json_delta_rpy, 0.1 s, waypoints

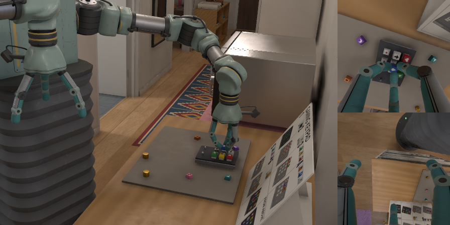R 352 -144 320, 0 0 -100, 0 100 0, 142, tips 0 -82 147, 71 41 147, -71 41 147. L 485 421 69, 0 0 -100, 95 -32 0, 14, tips 0 16 146, 12 -7 146, -13 -7 146. Base. Camera 1136 -648 690, -59 71 -38, 76 65 4

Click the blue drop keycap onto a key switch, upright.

{"right": {"position": {"x": 0.7, "y": -0.2, "z": -0.3}}, "left": {"position": {"x": 0.1, "y": -0.7, "z": -2.0}, "rotation": {"roll": 0.0, "pitch": -0.1, "yaw": -0.2}, "grip": 0.00, "thumb": {"thumb_x": 0.0, "thumb_y": -3.0, "thumb_z": 0.0}, "index": {"index_x": -3.5, "index_y": 2.4, "index_z": -1.8}, "middle": {"middle_x": 3.1, "middle_y": 2.3, "middle_z": -1.7}}, "base": {"forward": -0.1, "left": -0.2, "turn_left": 0.0}}
